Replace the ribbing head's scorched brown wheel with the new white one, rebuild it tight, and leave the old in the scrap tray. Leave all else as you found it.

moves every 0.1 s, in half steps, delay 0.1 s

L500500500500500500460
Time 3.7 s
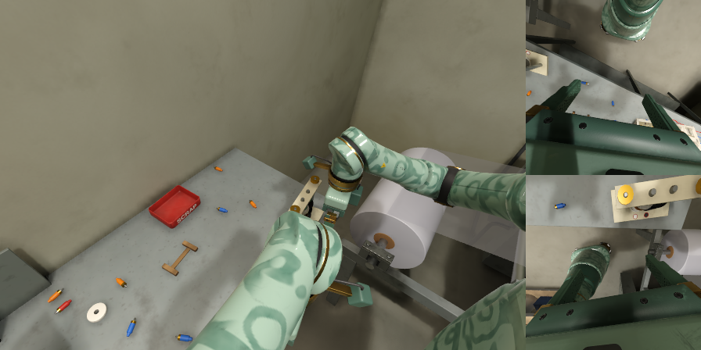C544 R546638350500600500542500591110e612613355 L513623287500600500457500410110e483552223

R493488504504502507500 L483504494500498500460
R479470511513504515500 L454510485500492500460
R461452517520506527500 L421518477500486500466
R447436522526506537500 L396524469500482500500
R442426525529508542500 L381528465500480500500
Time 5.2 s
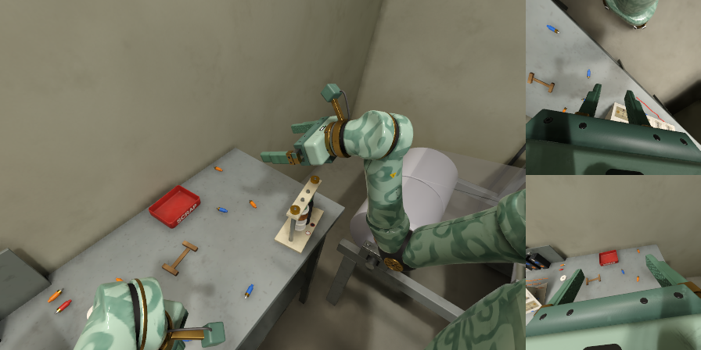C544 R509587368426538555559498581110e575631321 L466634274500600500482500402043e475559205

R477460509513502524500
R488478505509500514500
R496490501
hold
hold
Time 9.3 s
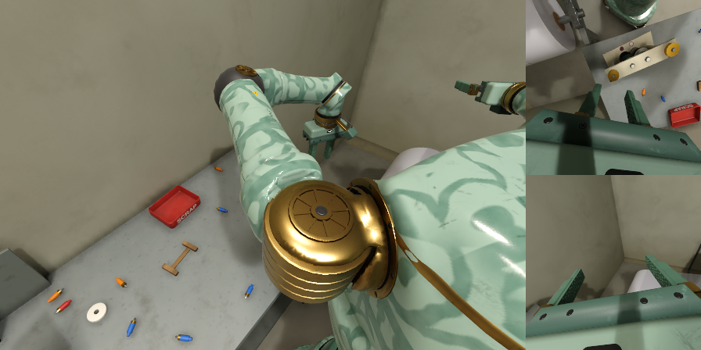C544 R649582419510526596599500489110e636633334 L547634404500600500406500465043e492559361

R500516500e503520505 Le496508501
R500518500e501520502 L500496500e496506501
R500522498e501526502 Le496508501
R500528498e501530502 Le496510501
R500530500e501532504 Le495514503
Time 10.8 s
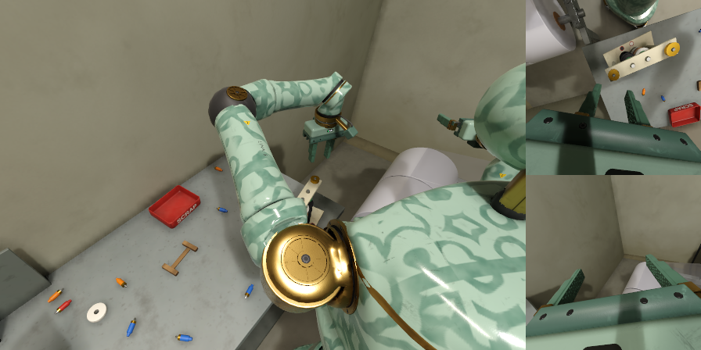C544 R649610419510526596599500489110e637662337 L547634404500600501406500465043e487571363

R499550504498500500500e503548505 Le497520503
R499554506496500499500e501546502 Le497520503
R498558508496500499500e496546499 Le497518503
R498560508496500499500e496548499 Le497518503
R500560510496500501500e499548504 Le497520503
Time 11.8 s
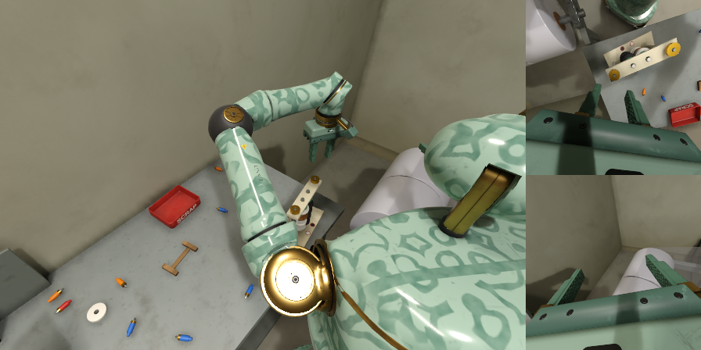C544 R648639423511532594599499489110e638687339 L547634404500600501406500465043e486581365

R499536506e500528502 Le500512502
R499530504498500500500e500524500 Le500510502
R499526504e500520500
R500520502498500500500e500514500 L500502500
R500514502e500510500
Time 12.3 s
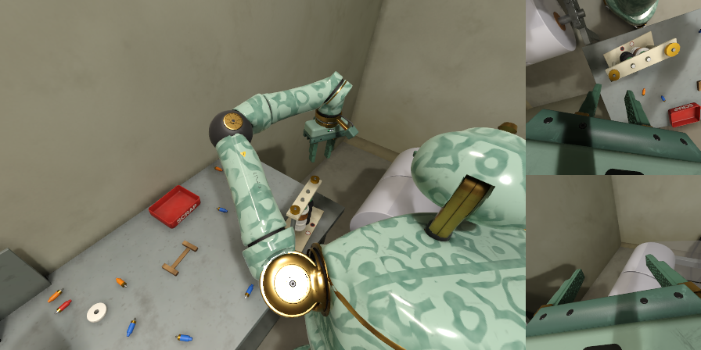C544 R648647424511534594599498489110e638693340 L547634404500600500406500465043e486584365

R500508500e500506500
Re498502500
hold
hold
L499502498499522498500
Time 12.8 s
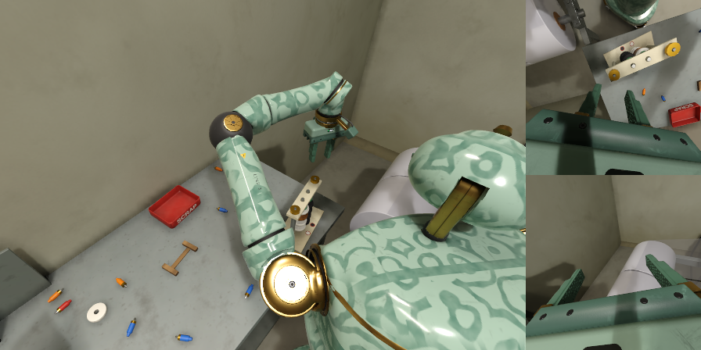C544 R648649425511534593599498489110e638694340 L547634404500600500406500465043e486584365

L499506498499548498500
L499518498500566500500
L499532498500574500500
L499548498500562500500
L499560498500542500500
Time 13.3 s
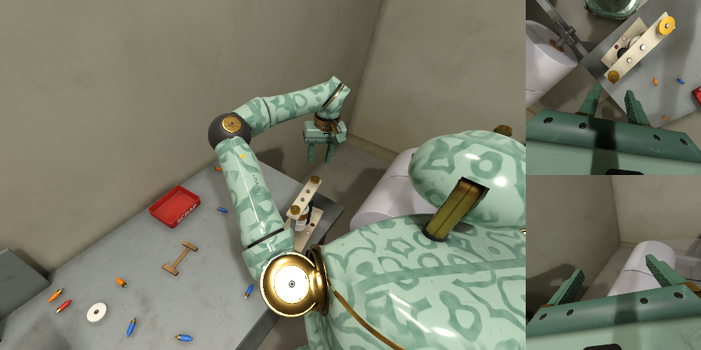C544 R648649425511534593599498489110e638694340 L547637404500600500400500508043e485585366

L499554498500520500500
L500538500500508500500
L500522500
L500514498
hold
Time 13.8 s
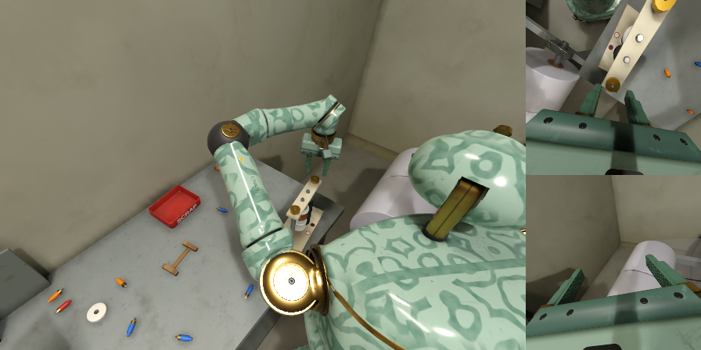C544 R648649425511534593599498489110e638694340 L547649404500600500404500528043e484591368

hold
hold
hold
L500500500
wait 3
L500514498500502500500
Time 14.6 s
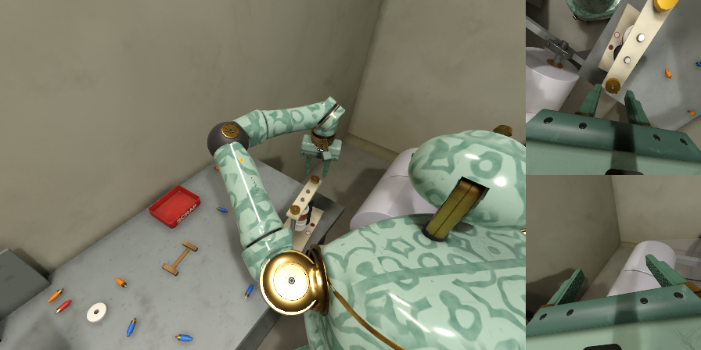C544 R648649425511534593599498489110e638694340 L547650404500600500404500528043e483592368

L500530498
L500532500
L500524500
L499514498
L499510498
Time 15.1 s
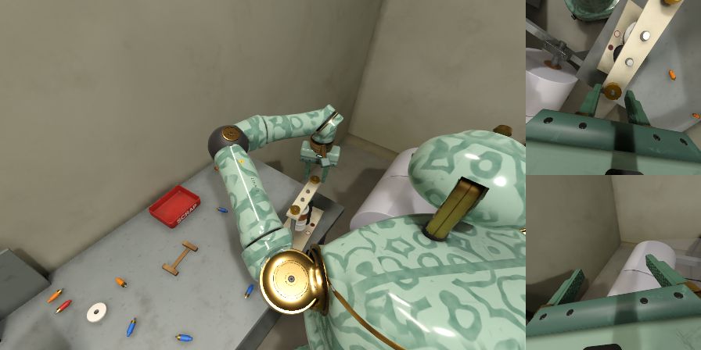C544 R648649425511534593599498489110e638694340 L547657404500600500404500528043e483595369

hold
hold
L502498500500502500460
L500498498500502500460
L500498498500500500460
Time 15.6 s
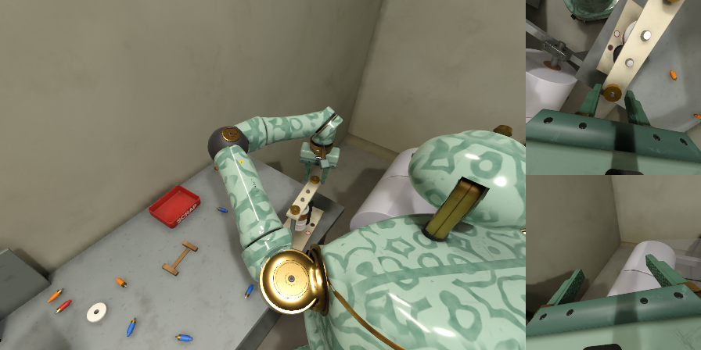C544 R648649425511534593599498489110e638694340 L547657404500600499404500529043e483596370

hold
L500500500
L498500500500500500473
hold
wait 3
L498500500500452500500
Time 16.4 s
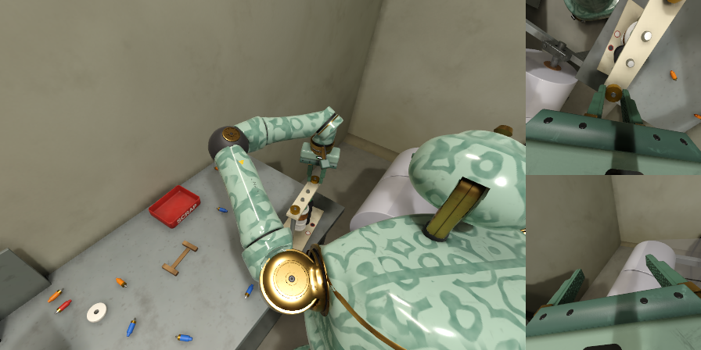C544 R648649425511534593599498489110e638694340 L547657404500600499404500529027e483596370

L498500500502406500500
L498500500502384500500
L498500500500384500500
L498500500500384502500
L500500500500382502500
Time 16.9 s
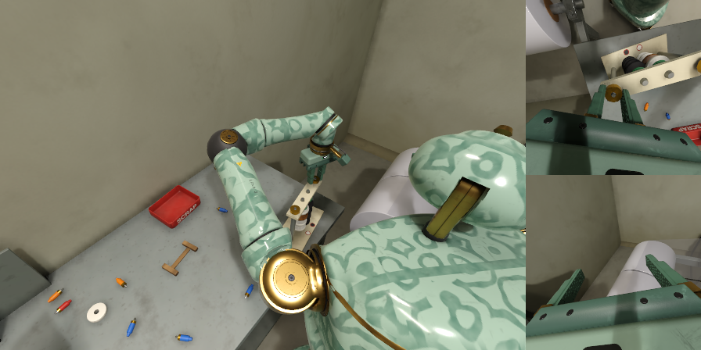C544 R648649425511534593599498489110e638694340 L547657404501600500422501437027e482598370

L500500500500384502500
L500500500500384502500
L500500500500384502500
L500500502500384502500
L500500502500382502500e502522507
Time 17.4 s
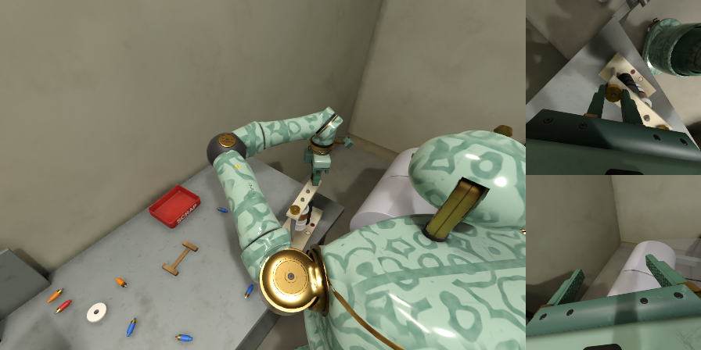C544 R648649424511534593599498489110e638694340 L547657404500600500517500402027e482601371

L500500502500382502500
L500500502500384500500
L500500502500384500500
L500500502500384502500
L500500502501382502500
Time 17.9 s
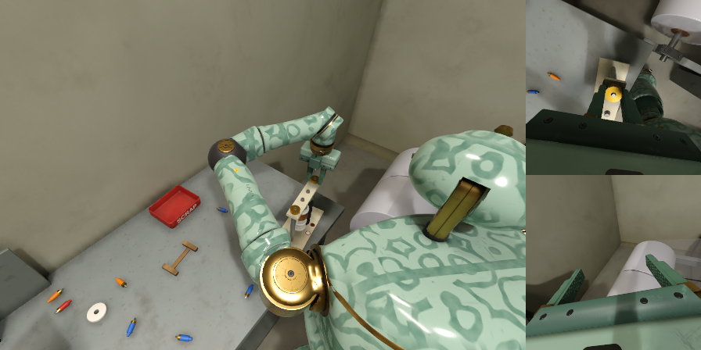C544 R648649424511534593599498489110e638694340 L547657403500600500595500468027e481607372

L499500504501384502500
L499500504501384502500
L497500503501382502500
L497500503500382502500e503528505
L498500501500384502500
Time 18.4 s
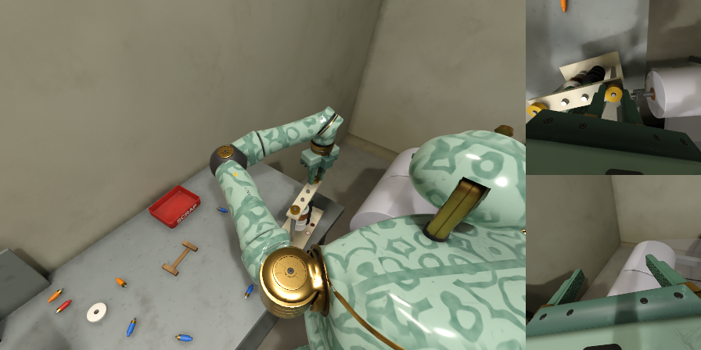C544 R648649424511534593599498489110e638694340 L547657403501600500574500568027e482613373

L498500501499384504500
L498502501499382504500
L498502501500386502500
L496502501500408502500
L496502501500432502516
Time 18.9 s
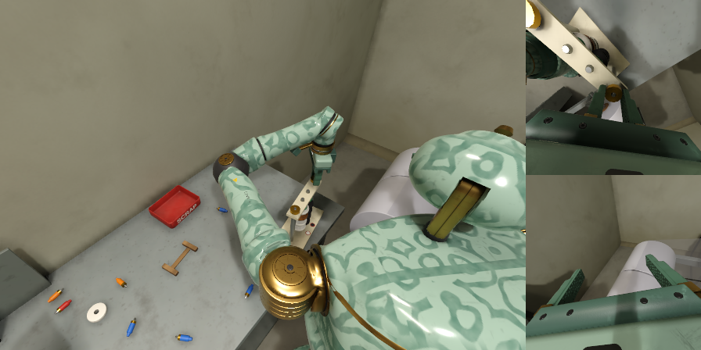C544 R648649425511534593599498489110e638694340 L547657404501600500483500599027e483619374

L496502499500462502500
hold
hold
L502498499500508500500
L500498500498548500500
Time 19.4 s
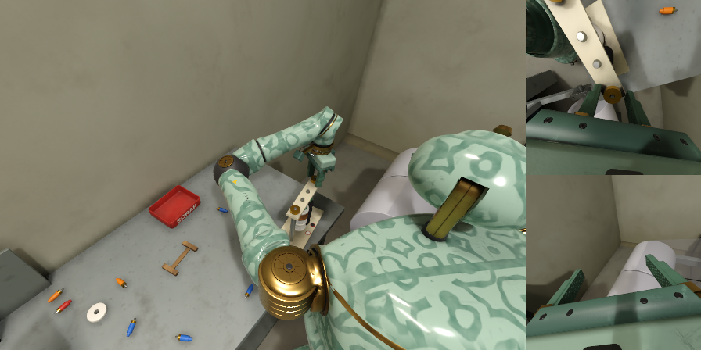C544 R648649425511534593599498489110e638694340 L547657404500600500469500595043e483620374

L500498500498592500500
L500498500500614498500e497480497
L500498498500618498500
L500498498500616498500
L500498500500618498500
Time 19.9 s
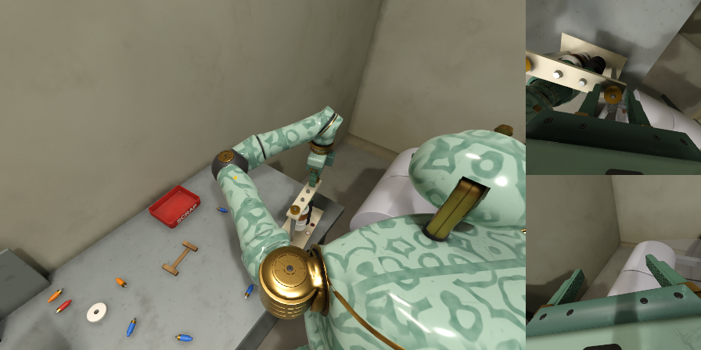C544 R648649425511534593599498489110e638694339 L547657404500600500552500586043e482615373

L500498500500618500500
L500498498500618500500
L500498498500616498500
L500498500500616498500
L500500500500616498500
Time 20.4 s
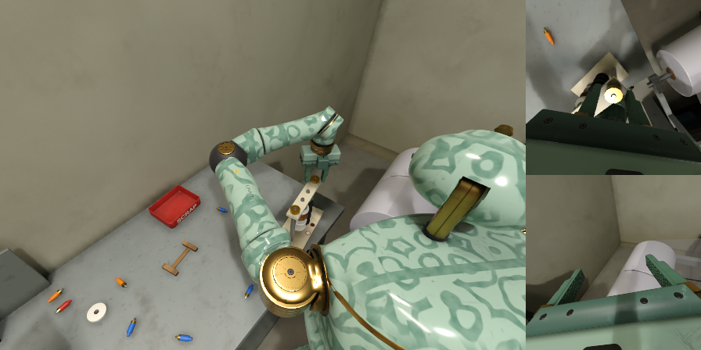C544 R648649425511534593599498489110e638694339 L547657404500600500599500485043e482607372

L500498500500616498500
L500498500500618498500
L500498498500618500500e500490498
L500498498500618500500
L500500500500618500500
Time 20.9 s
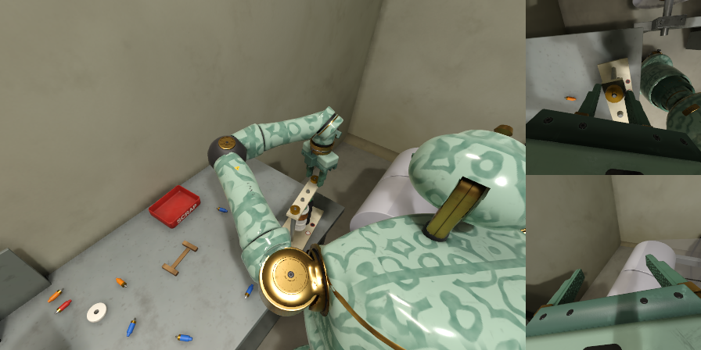C544 R648649425511534593599498489110e638694339 L547657404500600500543500410043e482603371

L500498500500616498500
L500498498499616498500
L500498498500618500500
L500500500500618500500
L500498500500618500500
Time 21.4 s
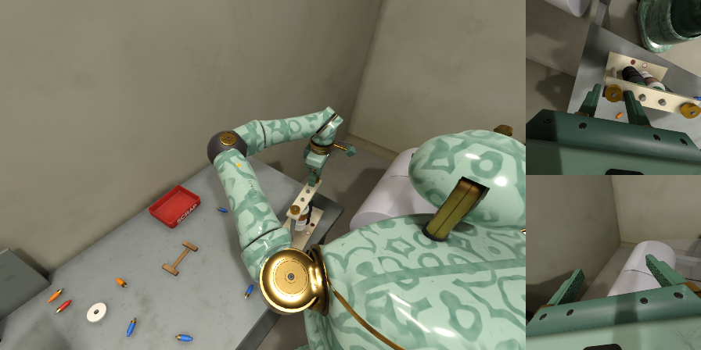C544 R648649425511534593599498489110e638694339 L547657404500600500433500426043e482598370

L500498500500616500500
L500498498500616500500
L500500498498612500500
L500498500500590500500
L498498500500560500460
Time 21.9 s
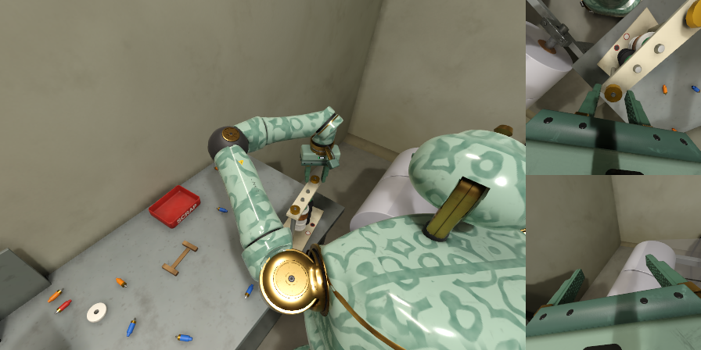C544 R648649425511534593599498489110e638694339 L547657404500600500400500510043e483596370

L499498498500530500460
L499500498500508500473
hold
hold
hold
L499500498500452500500
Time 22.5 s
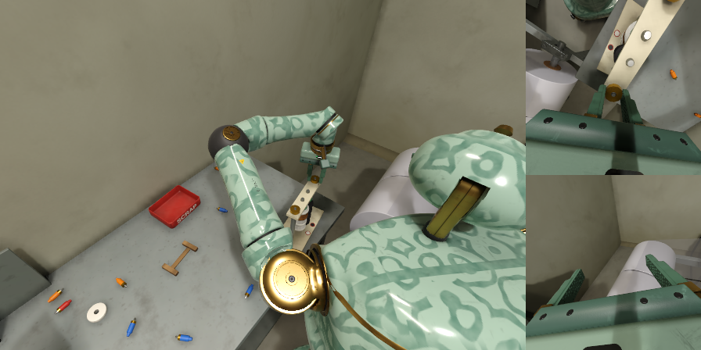C544 R648649425511534593599498489110e638694339 L547657404500600500404500529027e483595369

L499500498500404500500
L499500498500382500500
L499500498500382500500
L499500498500382500500
L500500498500384500500e499520506
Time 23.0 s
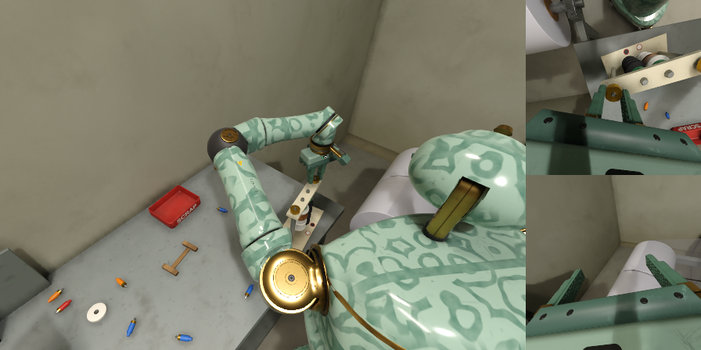C544 R648649425511534593599498489110e638694339 L547657404500600500422500437027e482597370

L500500498500384500500
L500500500500382500500
L500500500500384502500
L502500500500384502500
L502500500500384500500
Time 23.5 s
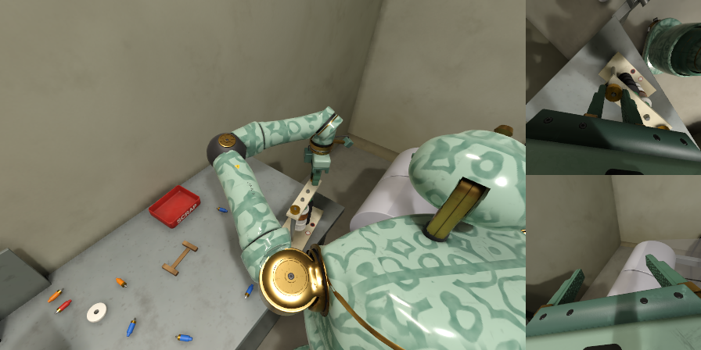C544 R648649424511534593599498489110e638694339 L546657404500600500517500402027e482601371

L501500502500384500500
L501500502500382500500
L501500502500382500500
L501500502500384502500
L499500504501384502500e499524504
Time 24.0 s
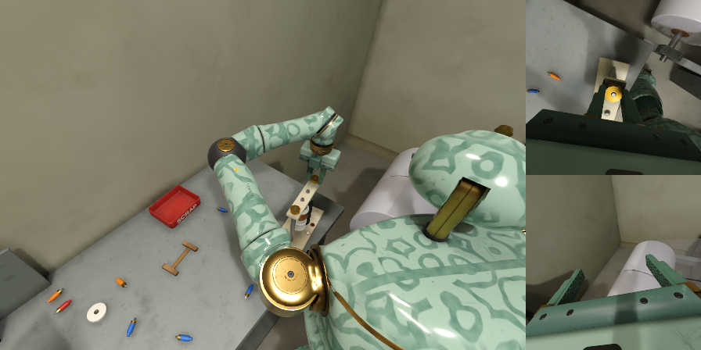C544 R648649424511534593599498489110e638694339 L547657403500600500595500468027e482606372

L499500504501384502500
L499500504501382502500
L499500504501382502500
L497500503501384502500
L497500503501382502500
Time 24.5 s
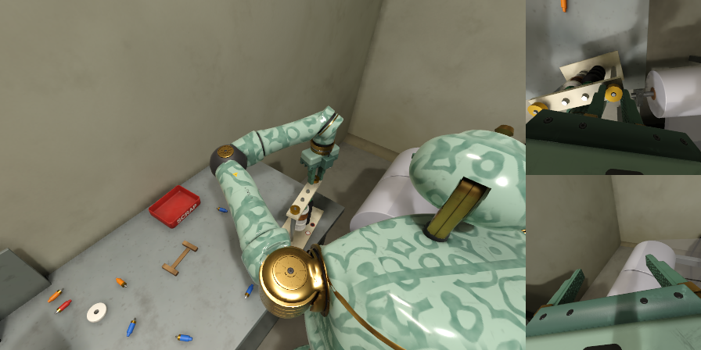C544 R648649424511534593599498489110e638694339 L547657403501600500574500567027e482612373

L497500503500382502500
L498500501500384502500
L496500501499388504500e509530506
L496500501500406502500
L496502499498432501516
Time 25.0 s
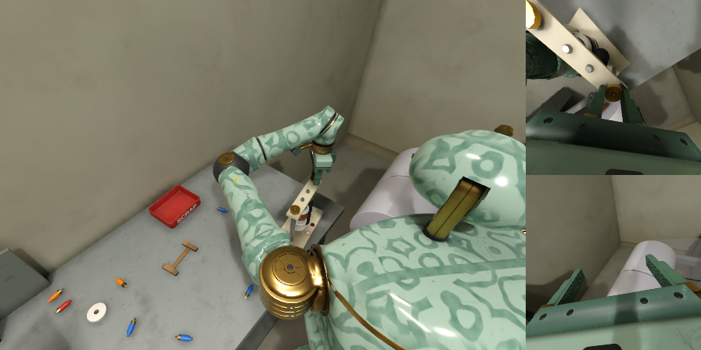C544 R648649425511534593599498489110e638694340 L547656404500600500490500600027e483618373

R498496500500500500500 L496502499498462501500
hold
hold
L502498499500510500500
L500498500500548498500
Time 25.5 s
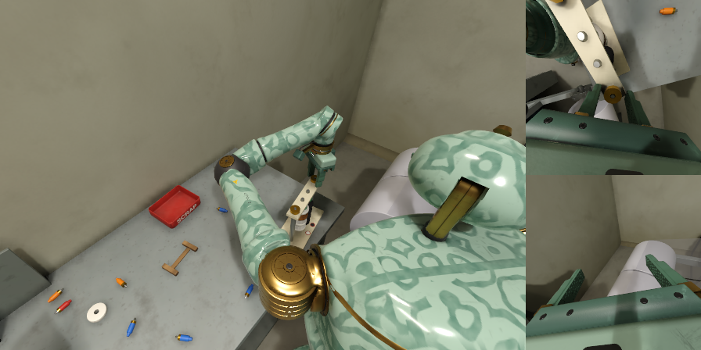C544 R648649425511534593599498489110e638694340 L547657404500600499468501595043e483620374

L500498500500590498500
L498498500500614498500
L500498498500618500500
L500498498500618500500
L500498500500616498500
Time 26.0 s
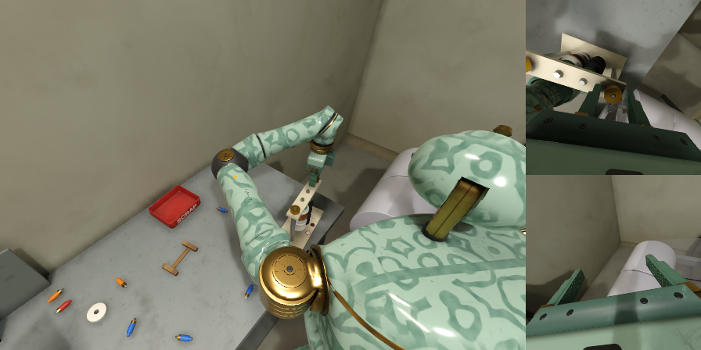C544 R648649425511534593599498489110e638694340 L547657404499600499561501580043e482613373

L498498500500616498500
L500498498500616498500
L500498498500618498500
L500498500500616500500
L500498500500618500500
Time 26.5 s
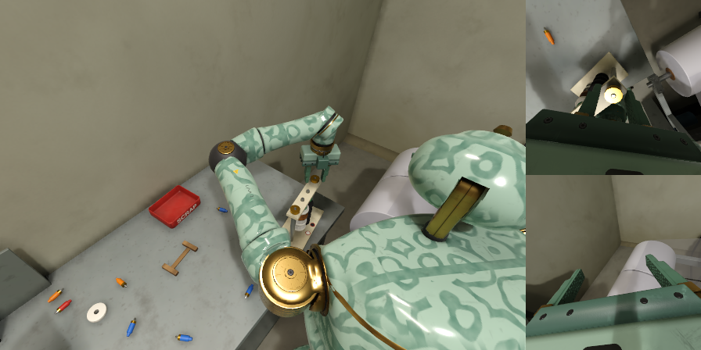C544 R648649425511534593599498489110e638694340 L547657404500600500599501485043e482606372

L500500500500618498500
L500500498500616498500
L500498500500616500500
L500498500500616500500e502490499
L500498500498616500500
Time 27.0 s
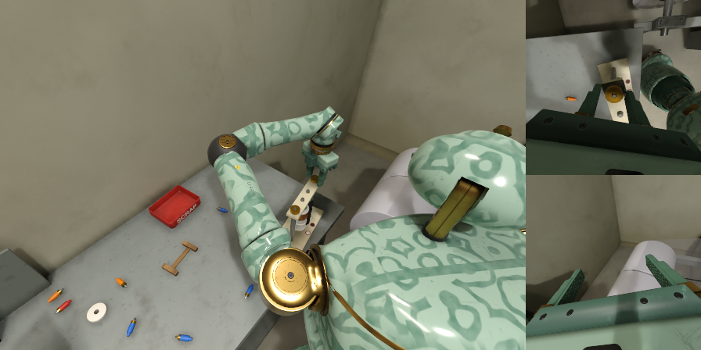C544 R648649425511534593599498489110e638694340 L547657404500600501543501410043e482602371

R500500498 L499498498499618498500
L500498498500618498500
L500498498500616500500
L500498500500616500500
L500500500500618498500
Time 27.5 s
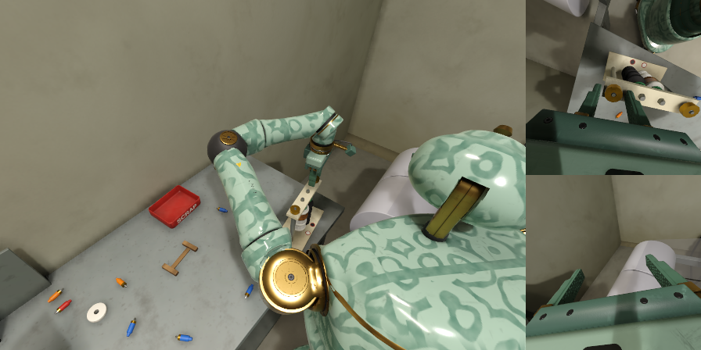C544 R648649425511534593599498489110e638694340 L547657404500600500433500426043e482598370

L500498498500618498500
L500498498500618500500
L500498498500612500500
L500500500500588500500
L498500500500560500460
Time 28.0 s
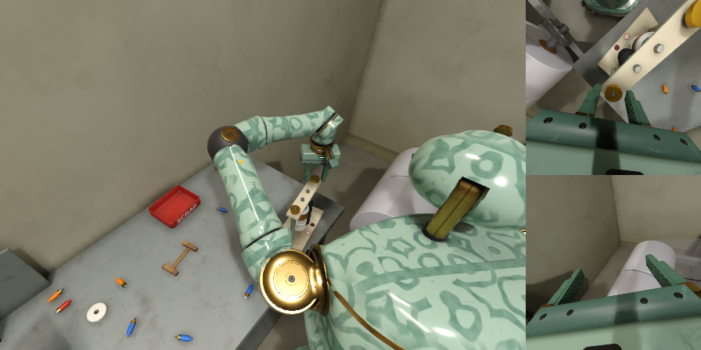C544 R648649425511534593599498489110e638694340 L547657404500600500401500516043e483595369

L500498500500530500460
L500498500500510500466
hold
hold
hold
L498498500500450500500
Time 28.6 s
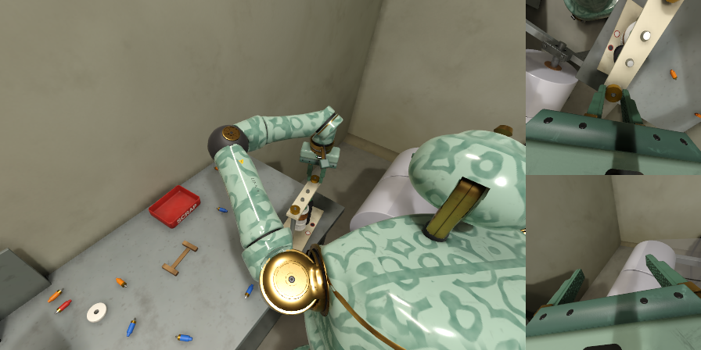C544 R648649425511534593599498489110e638694340 L547657404500600500405500530027e483595369

L498498500500404500500
L498498500500384502500
L500498500500382502500
L500498500500382502500
L500498500500382502500
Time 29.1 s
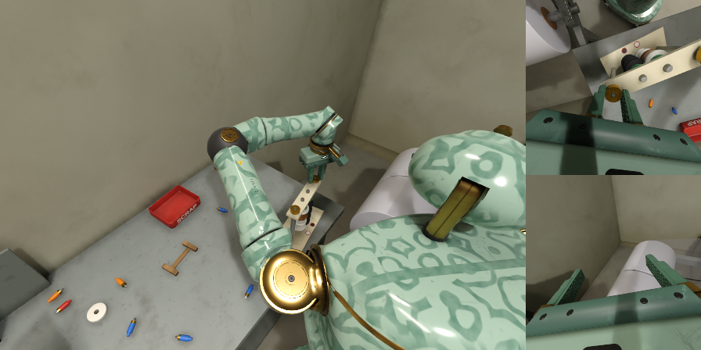C544 R648649425511534593599498489110e638694340 L547657404501600500416501446027e482597370

L500498500500384502500e497516503
L500498500500384502500
L500498500500382502500
L500498500500384502500
L500498500500384502500
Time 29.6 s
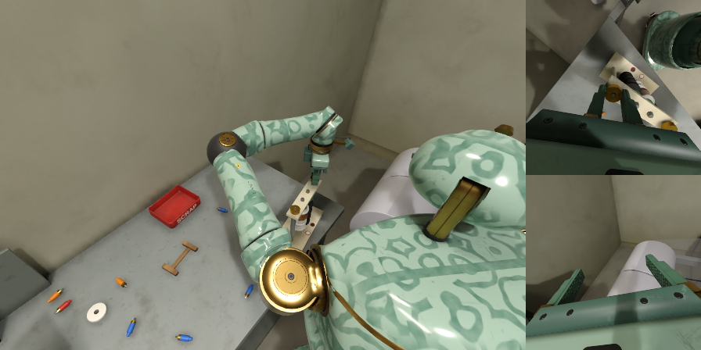C544 R648649425511534593599498489110e638693339 L547657404500600500507500400027e482601371

L500498500500384500500
L500498502500384500500
L500498502500382502500
L500498502500384502500e502524507
L500500502501384502500
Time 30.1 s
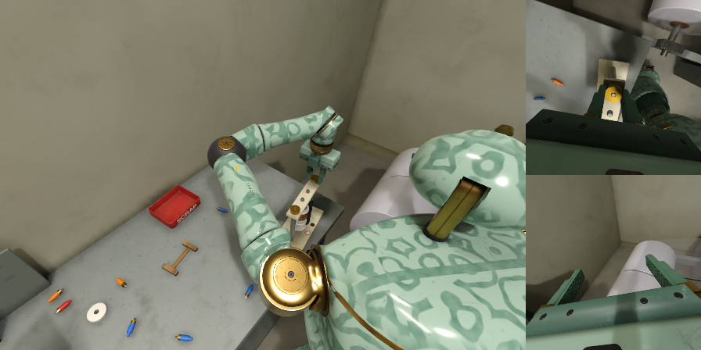C544 R648649424511534593599498489110e638694340 L547657403500600500591500458027e482606372

L500500502501384502500
L500500502501384502500
L500500502501384502500
L498500501500384502500
L498500501500384502500
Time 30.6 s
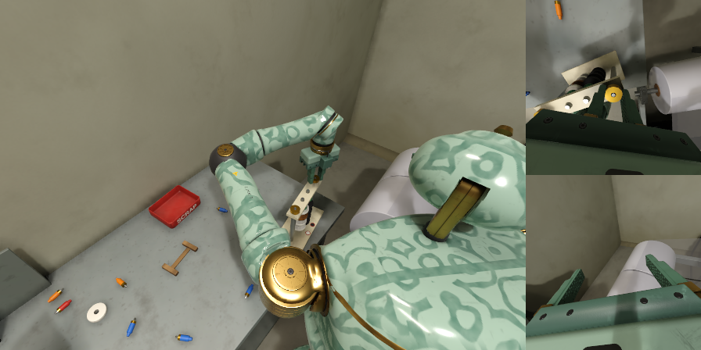C544 R648649425511534593599498489110e638694340 L547656404501600500581500559027e481612373

L498500501499382504500
L498500501499384504500
L498500500500388502500
L498500500500408502500e505526503
L498500500500432502516
